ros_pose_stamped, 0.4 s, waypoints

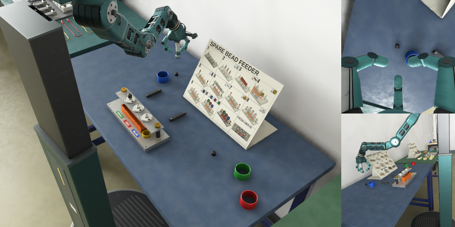R 596 212 133, 0 0 -100, -99 10 0, 43, tips 0 -30 136, 26 15 137, -26 15 136. Base. Camera -379 -830 1078, 48 54 -69, 74 -68 -1
pose: {position: {x: 0.5958, y: 0.2117, z: 0.1335}, orientation: {x: 0.670, y: -0.742, z: -0.001, w: 0.002}}
gripper: {position: 0.0434}
thumb: {thumb_x: 0.0000, thumb_y: -0.0304, thumb_z: 0.1361}
index: {index_x: 0.0257, index_y: 0.0148, index_z: 0.1365}
middle: {middle_x: -0.0259, middle_y: 0.0150, middle_z: 0.1363}
base: {forward: 0.0000, left: 0.0000, turn_left: 0.000}

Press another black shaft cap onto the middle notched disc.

pose: {position: {x: 0.5951, y: 0.2116, z: 0.0496}, orientation: {x: 0.670, y: -0.742, z: -0.001, w: 0.001}}
gripper: {position: 0.0429}
thumb: {thumb_x: 0.0000, thumb_y: -0.0297, thumb_z: 0.1363}
index: {index_x: 0.0258, index_y: 0.0149, index_z: 0.1364}
middle: {middle_x: -0.0258, middle_y: 0.0145, middle_z: 0.1363}
